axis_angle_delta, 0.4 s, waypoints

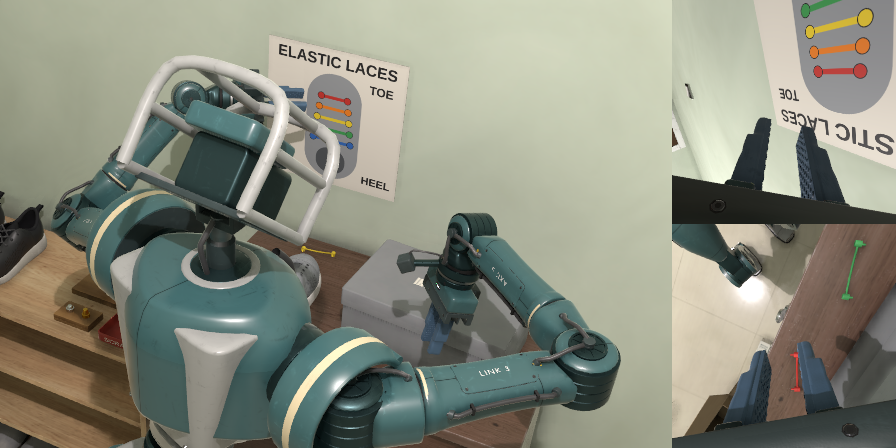R 392 -89 164, -19 7 -98, 51 86 -4, 24. L 511 392 380, 87 -49 -7, 48 79 38, 23. Base. Camera -545 -763 1113, 60 59 -54, 73 -68 7

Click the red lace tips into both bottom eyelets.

right position: -0.7 -1.2 -3.6; rotation: -0.10 0.06 -0.99 17.2
left position: 1.3 -0.8 4.3; rotation: 0.57 -0.75 0.32 41.9
